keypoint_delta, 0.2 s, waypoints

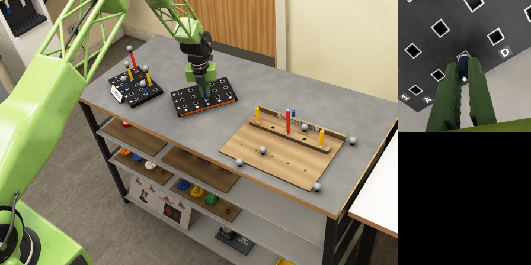R -124 994 1264, 1 100 0, 99 -1 -13, 11. Base. Camera 1034, -10 68 73, 99 15 0

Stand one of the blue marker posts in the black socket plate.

R500504500511499499489500501 B500500500
